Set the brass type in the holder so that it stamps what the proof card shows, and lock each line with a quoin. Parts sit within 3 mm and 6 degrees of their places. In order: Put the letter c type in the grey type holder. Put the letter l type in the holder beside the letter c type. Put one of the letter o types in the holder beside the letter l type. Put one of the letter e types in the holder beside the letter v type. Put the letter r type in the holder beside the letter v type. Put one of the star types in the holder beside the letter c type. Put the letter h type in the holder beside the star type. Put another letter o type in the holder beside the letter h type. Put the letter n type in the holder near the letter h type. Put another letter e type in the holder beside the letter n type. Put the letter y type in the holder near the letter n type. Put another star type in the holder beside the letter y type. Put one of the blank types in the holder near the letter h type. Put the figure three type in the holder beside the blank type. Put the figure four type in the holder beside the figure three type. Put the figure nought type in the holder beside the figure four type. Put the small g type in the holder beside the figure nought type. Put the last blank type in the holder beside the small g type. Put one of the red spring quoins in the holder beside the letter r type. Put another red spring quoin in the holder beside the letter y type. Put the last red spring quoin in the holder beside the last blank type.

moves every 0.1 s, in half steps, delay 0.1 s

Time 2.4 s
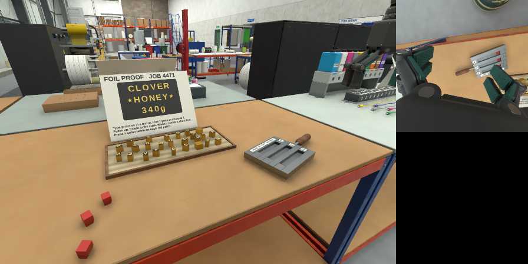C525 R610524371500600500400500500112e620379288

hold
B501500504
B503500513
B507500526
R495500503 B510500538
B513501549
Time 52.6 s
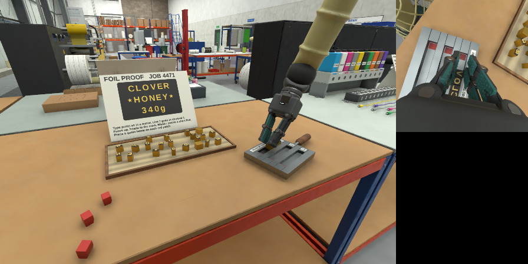C525 R557571388458584466437500578020e602409372

hold
R499496498
hold
hold
hold
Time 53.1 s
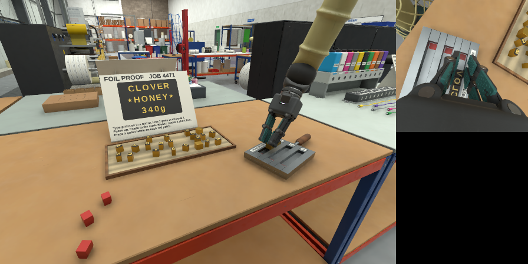C525 R557570388458584465437501578020e601409371

hold
hold
R499498498500498500500
R500500500
hold
R500502500
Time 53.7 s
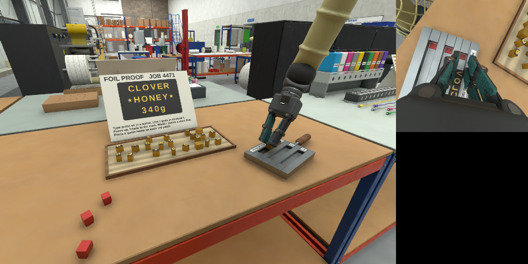C525 R557570388458584465436501577020e601409372

R499504498
R499504498
R500504500
R501502502
R500502500
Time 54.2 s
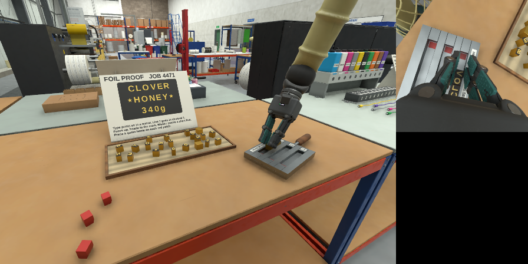C525 R557572388458584465436501577020e601410372

R500502500
hold
R500500500
R499500498
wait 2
R500500500500500500515
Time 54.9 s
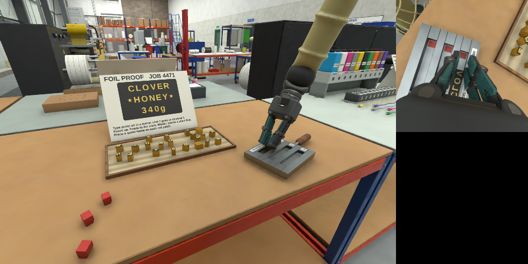C525 R557572388458584465436501577020e601411373

R500500500500500500507
hold
hold
R499500498
R499496498
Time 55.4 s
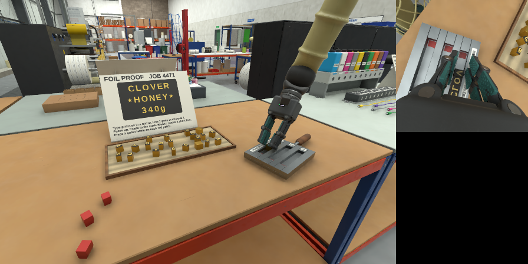C525 R557572388458584465436500577027e602411373

R499488498
R500476497
R500464497
R500470497
R502486499
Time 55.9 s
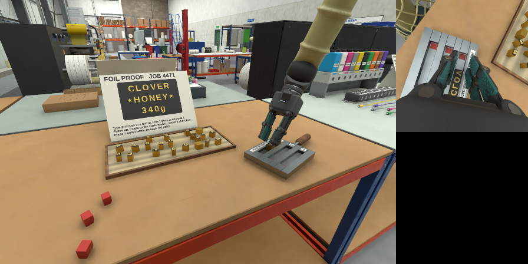C525 R558567388458584465436500577027e601406369

hold
hold
R493498497
R469490495500504500500
R445482493500508500500
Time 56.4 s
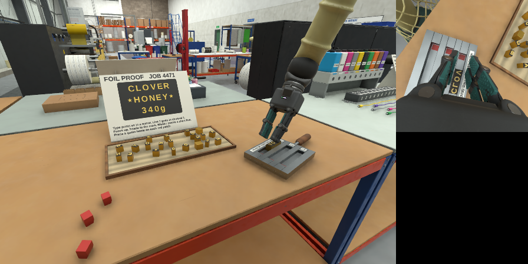C525 R557566388458584465436501577027e601405369

R431480491500510500500
R424484491500510500500
R420486492500512500500
R414488493500512500500
R410488496501512502500
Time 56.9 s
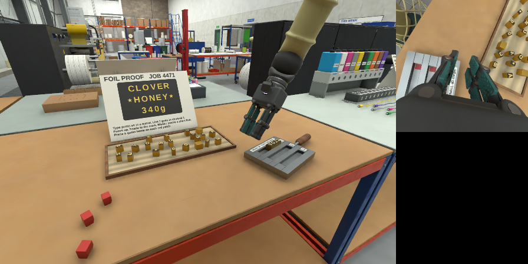C525 R537561386455584469445501583027e590402367

R409488494501514502500
R405490492501516502500
R399494490500514500500
R396494489500514500500
R396494489501516502500
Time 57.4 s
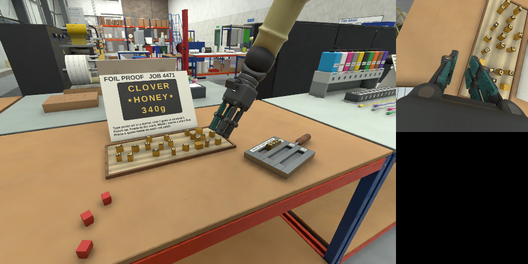C525 R510559384452584475455501589027e576402366

R397498488501516502500
R399500490501514502500
R399504490501514502500
R400504488501514502500
R407506488501514502500
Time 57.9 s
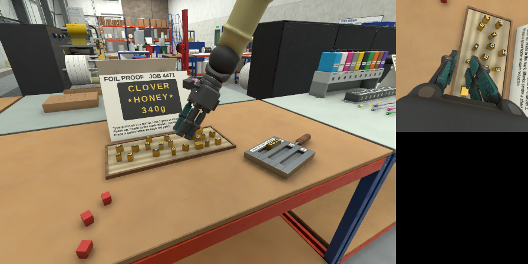C525 R482560380449584482468501595027e561405366

R410506489500514503500
R411510490500514503500
R412512495501514502500
R416512494500512500500
R421508493501510502500
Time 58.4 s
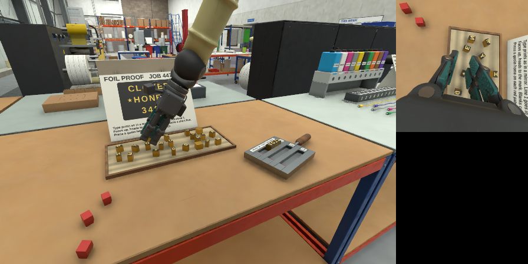C525 R458562378447584488480501598027e545411365

R426510494501510502500
R438514496501510502500
R463518497
R488516501
R501510502
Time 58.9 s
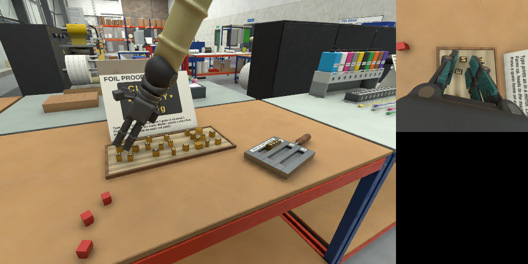C525 R443566376447584493487500599027e537417366

hold
hold
hold
R496506498
R493516497
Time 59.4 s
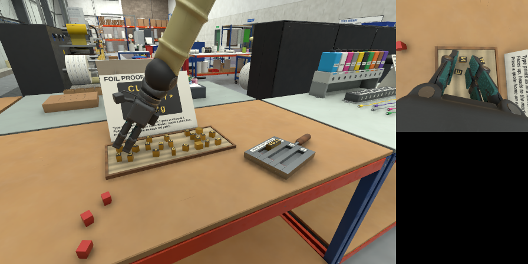C525 R443567376446584493487500599027e538418368

R494522499
R498524501
R500520500
R500516500
R500510500
